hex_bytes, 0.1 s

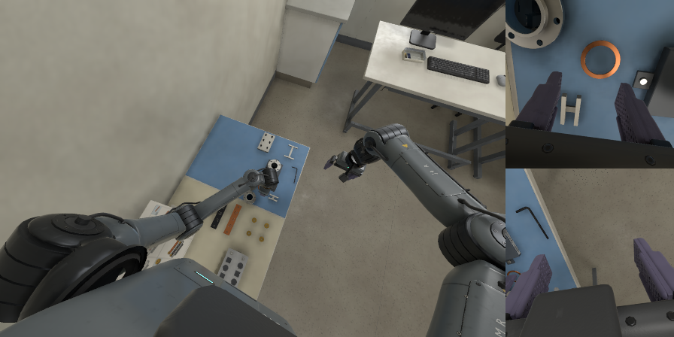R 373 701 231, 0 100 0, 88 0 -47, 94. L 69 887 194, 0 100 0, 44 1 90, 60. Base. Camera 933, 0 94 33, 100 0 0

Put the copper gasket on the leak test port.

80080080080080080000081F8168008017FE7275C9800800800
